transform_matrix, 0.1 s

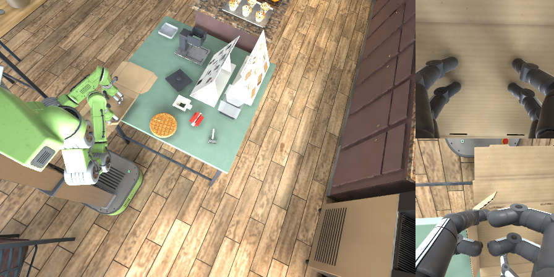R 294 -50 849, 0 9 -100, -2 100 9, 0, tips 0 0 146, 18 11 108, -18 11 108, -18 -11 108. L 466 53 778, 0 0 -100, 1 -100 0, 66, tips 18 41 147, 18 -41 147, -18 -40 147, -18 41 147. Base. Camera -22 -723 2064, 38 7 -92, 43 -89 11
right matrix: -1.000 -0.017 0.000 0.294 -0.017 0.996 0.087 -0.050 -0.001 0.087 -0.996 0.849; gripper: 0.000; thumb: 0.000 0.000 0.146; index: 0.018 0.011 0.108; middle: -0.018 0.011 0.108; ring: -0.018 -0.011 0.108
left matrix: 1.000 0.012 0.002 0.466 0.012 -1.000 0.000 0.053 0.002 0.000 -1.000 0.778; gripper: 0.066; thumb: 0.018 0.041 0.147; index: 0.018 -0.041 0.147; middle: -0.018 -0.040 0.147; ring: -0.018 0.041 0.147
base: 0.000 0.000 0.000

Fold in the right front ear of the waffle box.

right matrix: -1.000 -0.008 0.000 0.294 -0.008 0.996 0.087 -0.049 -0.001 0.087 -0.996 0.848; thumb: 0.000 0.001 0.146
left matrix: 1.000 0.011 -0.005 0.463 0.011 -1.000 -0.001 0.055 -0.005 0.001 -1.000 0.767; gripper: 0.064; index: 0.018 -0.039 0.147; middle: -0.018 -0.044 0.148; ring: -0.018 0.041 0.148
